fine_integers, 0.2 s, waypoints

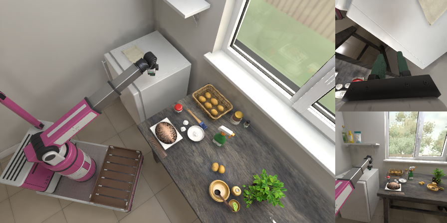R 491 663 133, -3 23 -97, -13 96 23, 29. Camera 771 -252 1200, -9 49 -87, 98 18 0
49067,66312,13282,2026,-31004,-3682,2949

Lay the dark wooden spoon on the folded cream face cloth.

50003,65494,13548,1491,-31130,-3406,2949
